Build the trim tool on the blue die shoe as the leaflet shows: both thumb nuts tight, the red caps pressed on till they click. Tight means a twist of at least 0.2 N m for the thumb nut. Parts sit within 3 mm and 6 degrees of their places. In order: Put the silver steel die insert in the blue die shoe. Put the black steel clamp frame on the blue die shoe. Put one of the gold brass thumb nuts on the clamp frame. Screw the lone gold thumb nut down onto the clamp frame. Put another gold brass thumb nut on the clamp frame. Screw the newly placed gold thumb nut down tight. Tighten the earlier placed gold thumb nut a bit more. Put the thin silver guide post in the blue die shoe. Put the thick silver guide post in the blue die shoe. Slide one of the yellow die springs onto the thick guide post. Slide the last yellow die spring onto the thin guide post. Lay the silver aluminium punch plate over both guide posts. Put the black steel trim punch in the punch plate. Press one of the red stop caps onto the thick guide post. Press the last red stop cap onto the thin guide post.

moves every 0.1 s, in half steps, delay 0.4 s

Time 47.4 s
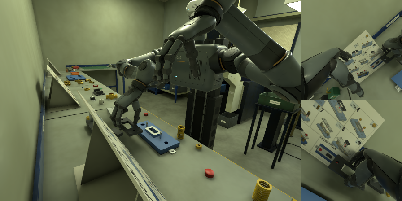C518 R479569379500600500417500444049t517514624i527580625m506580624r487542557e462525476 L517514343500600500588500547096t517513622i529394623m506393625r482393621e609523359

R501496501500500500500
R501496501 B496500500
B484500500
B469500500
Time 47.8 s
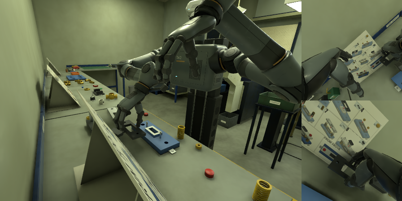C518 R481570377500600500417500445049t517514624i527580625m506580624r487542557e463526474 L517514344500600499588500547096t517513622i529394623m506393625r482393621e609523359

B456500500
B448500500
B448500499
B454500499
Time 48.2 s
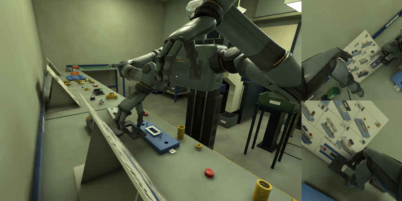C518 R483571379500600500417501445049t517514624i527580625m506580624r487542557e465526476 L518515344501600500588499547096t517513622i529394623m506393625r482393621e611523361

B466500499
B481500500
hold
hold
